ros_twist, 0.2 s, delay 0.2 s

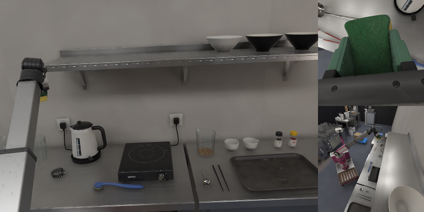R 461 774 500, 20 61 -77, 95 -32 0, 50. Camera 43 -448 804, 66 68 -32, 70 -71 -4

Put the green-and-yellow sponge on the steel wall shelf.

twist: {linear: {x: 0.008, y: 0.009, z: 0.200}, angular: {x: -0.01, y: 0.00, z: -0.09}}
gripper: {position: 0.045}
